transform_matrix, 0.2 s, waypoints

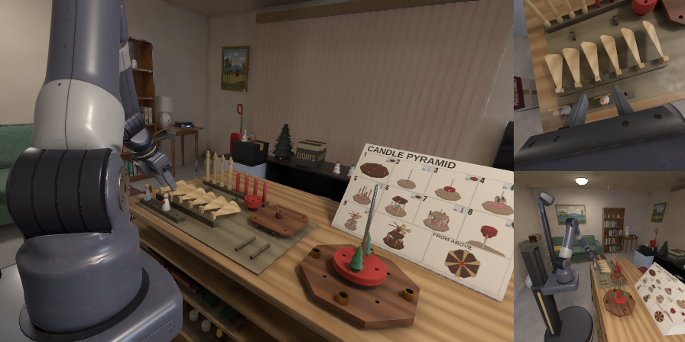R 393 294 989, 50 -1 -87, -1 -100 0, 46. Base. Camera -52 -377 1287, 77 57 -30, 61 -79 7
matrix: 0.866 -0.007 0.500 0.393 -0.004 -1.000 -0.006 0.294 0.500 0.003 -0.866 0.989; gripper: 0.046
base: 0.000 0.000 0.000

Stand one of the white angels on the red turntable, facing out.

matrix: 0.866 -0.007 0.500 0.393 -0.004 -1.000 -0.006 0.294 0.500 0.003 -0.866 0.964
